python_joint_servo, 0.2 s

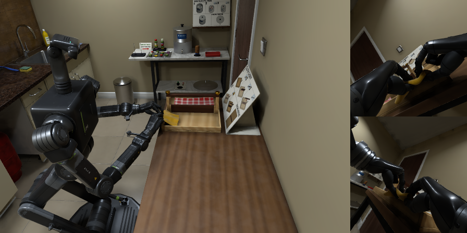R joints 21 -4 -58 86 16 6 1, 389 277 52, 43 82 -38, 25 29 92, 0, tips 16 42 123, 23 58 125, 6 57 125, -10 42 56, -22 41 51. L joints -32 26 16 132 -3 -7 33, 393 326 58, 82 -3 -58, -57 3 -82, 0, tips 14 -37 126, 25 -48 125, 7 -52 127, -10 -43 56, -22 -42 51. Torso joints 251. Base. Camera 519 -928 833, -3 84 -54, 100 0 -4
right.servo_j([0.371, -0.078, -1.018, 1.508, 0.278, 0.102, 0.018])
right.gripper.move(0.000)
right.move_thumb(0.016, 0.042, 0.123)
right.move_index(0.023, 0.058, 0.125)
right.move_middle(0.006, 0.057, 0.125)
right.move_ring(-0.010, 0.042, 0.056)
right.move_little(-0.022, 0.041, 0.051)
left.servo_j([-0.560, 0.454, 0.281, 2.308, -0.051, -0.125, 0.570])
left.gripper.move(0.000)
left.move_thumb(0.014, -0.037, 0.126)
left.move_index(0.025, -0.048, 0.125)
left.move_middle(0.007, -0.052, 0.127)
left.move_ring(-0.010, -0.043, 0.056)
left.move_little(-0.022, -0.042, 0.051)
torso.move(0.251)
base.move(0.000, 0.000, 0.000)

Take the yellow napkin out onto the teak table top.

right.servo_j([0.371, -0.078, -1.018, 1.509, 0.278, 0.101, 0.018])
right.move_thumb(0.017, 0.049, 0.120)
right.move_index(0.023, 0.053, 0.123)
right.move_middle(0.006, 0.052, 0.122)
right.move_ring(-0.011, 0.042, 0.056)
right.move_little(-0.021, 0.041, 0.051)
left.servo_j([-0.555, 0.455, 0.279, 2.298, -0.051, -0.120, 0.570])
left.move_thumb(0.016, -0.049, 0.122)
left.move_index(0.023, -0.046, 0.124)
left.move_middle(0.006, -0.047, 0.124)
left.move_ring(-0.010, -0.042, 0.058)
left.move_little(-0.021, -0.040, 0.054)
